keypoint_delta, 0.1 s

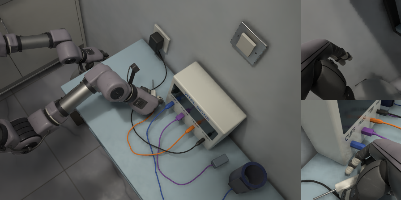R 97 1004 471, 24 79 56, 78 19 -60, 17, tips 15 24 124, 22 69 125, 5 44 74, -11 40 66, -27 38 59. L -136 1231 704, 0 100 0, -79 0 -61, 96, tips 15 12 123, 26 -105 124, 5 -106 125, -16 -106 122, -40 -102 103. Camera 1855, 8 91 41, 100 -9 0

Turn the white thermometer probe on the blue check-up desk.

R502510500504501497497499502t500500500i500501500m500500499r500500499l500500500 L500500500499500500500500500
